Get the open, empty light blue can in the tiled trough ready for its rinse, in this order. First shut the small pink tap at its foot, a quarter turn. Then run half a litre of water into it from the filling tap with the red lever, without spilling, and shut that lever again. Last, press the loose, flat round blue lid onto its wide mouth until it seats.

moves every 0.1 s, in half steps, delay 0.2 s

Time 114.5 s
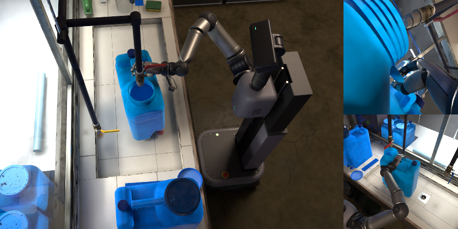C562 R470809460418558503443419487016t513526603i518552605m504556605r489555601e552801531

Rt502519494m500495498
hold
hold
R506500499496498502500t501518494i499492497r501498500
R504504501493498505500
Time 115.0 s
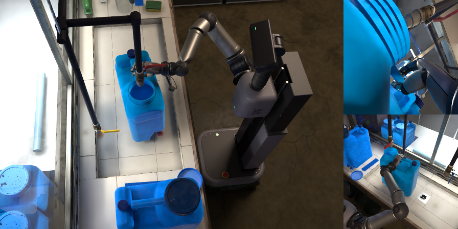C562 R470809460418558503443419487016t513526603i518553605m503556605r489555601e552801531

R504510501491498505500
R504514501492498504500
R506516499
R504516498
hold
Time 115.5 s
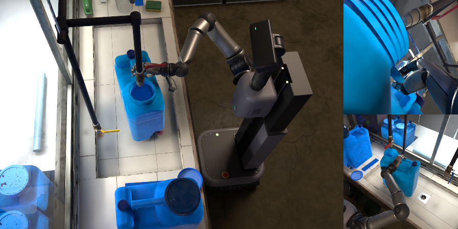C562 R470811460417555499445417489016t512526603i517553605m503557605r490556601e551803532

R505502497
Rt503518494
hold
hold
R504498498t502514495i500493497m500496498
